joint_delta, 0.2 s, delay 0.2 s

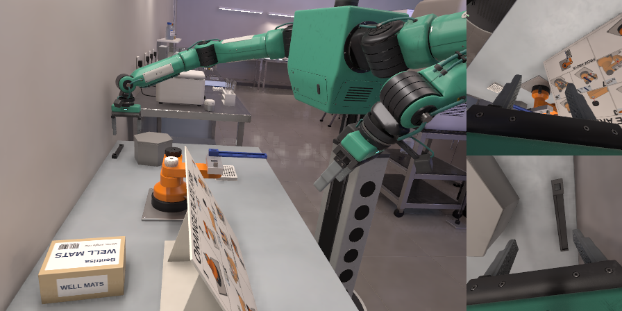R joints 74 43 -98 54 -89 68 -68, 709 -452 91, 0 0 -100, 99 -17 0, 88. L joints 52 117 -79 130 118 -44 -65, 316 457 266, 23 -44 -87, 88 48 -1, 70. Torso joints 763. Base. Camera 704 977 515, -30 -89 -34, -95 29 9

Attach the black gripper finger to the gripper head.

R490486502475503494488500 L500500500500500500500499 B500500500
